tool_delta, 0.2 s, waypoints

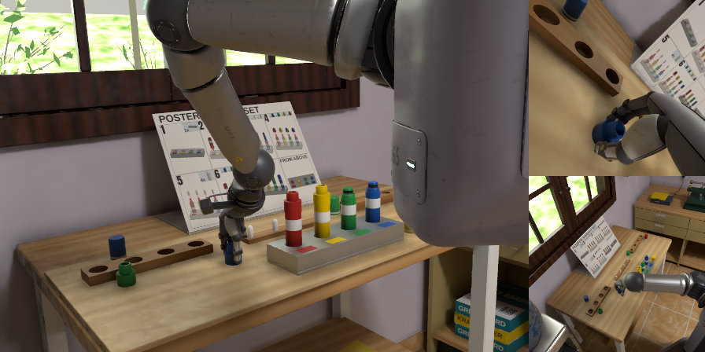R -73 338 904, 0 100 0, -37 0 93, 27, tips 13 17 105, 20 57 106, 5 56 106, -8 34 55. Base. Camera 365, -1 21 98, 100 4 0

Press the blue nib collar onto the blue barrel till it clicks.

R500500500500500500482t503528491i498486495m500489495r500500498
